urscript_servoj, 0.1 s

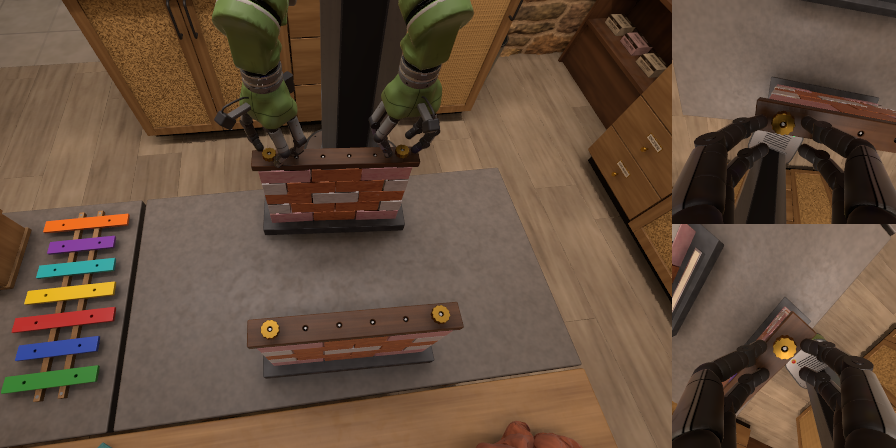R joints -15 25 34 58 68 -158 -155, 588 -65 265, 0 0 -100, -53 -85 -1, 36, tips 18 -26 147, 18 26 147, -18 25 146, -18 -26 147. L joints -5 -12 97 19 47 -131 167, 523 159 266, 0 0 -100, 41 -91 0, 36, tips 18 26 146, 18 -26 146, -18 -26 147, -18 25 146. Torso joints 818. Base. Camera 999 124 782, -47 -8 -88, -21 98 2
servoj([-0.2558, 0.4306, 0.5860, 1.0208, 1.1950, -2.7493, -2.7042]) # right
rq_move(182) # right
set_thumb([0.018, -0.026, 0.147]) # right
set_index([0.018, 0.026, 0.147]) # right
set_middle([-0.018, 0.025, 0.146]) # right
set_ring([-0.018, -0.026, 0.147]) # right
servoj([-0.0873, -0.2050, 1.6897, 0.3273, 0.8279, -2.2807, 2.9075]) # left
rq_move(182) # left
set_thumb([0.018, 0.026, 0.146]) # left
set_index([0.018, -0.026, 0.146]) # left
set_middle([-0.018, -0.026, 0.147]) # left
set_ring([-0.018, 0.025, 0.146]) # left
set_torso([0.818])
set_base([0.000, 0.000, 0.0000])

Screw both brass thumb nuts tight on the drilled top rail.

servoj([-0.2564, 0.4277, 0.5991, 1.0127, 1.2020, -2.7571, -2.6917]) # right
rq_move(188) # right
set_thumb([0.018, -0.023, 0.147]) # right
set_index([0.018, 0.023, 0.147]) # right
set_middle([-0.018, 0.023, 0.146]) # right
set_ring([-0.018, -0.023, 0.147]) # right
servoj([-0.0871, -0.2069, 1.6894, 0.3377, 0.8367, -2.2937, 2.9114]) # left
rq_move(187) # left
set_thumb([0.018, 0.024, 0.146]) # left
set_index([0.018, -0.023, 0.146]) # left
set_middle([-0.018, -0.023, 0.147]) # left
set_ring([-0.018, 0.023, 0.146]) # left
set_torso([0.816])
